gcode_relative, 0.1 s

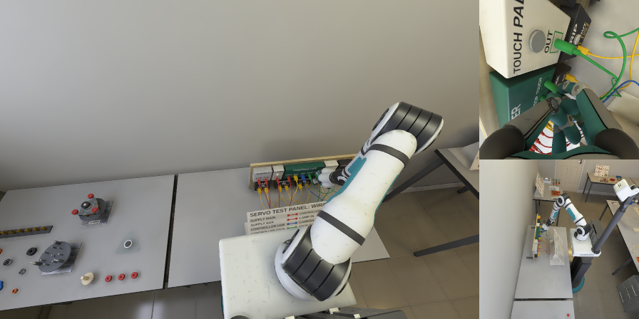R 484 -333 975, 51 3 -86, -69 62 -38, 21, tips 0 32 87, 8 0 145, -9 -8 125, -6 9 147, 19 3 102. Base. Camera 13 173 1875, 59 -9 -80, -14 -99 0

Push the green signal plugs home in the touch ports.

G91 G1 X1.3 Y-0.4 Z0.3 A0.0 B0.0 C0.0 S21.4
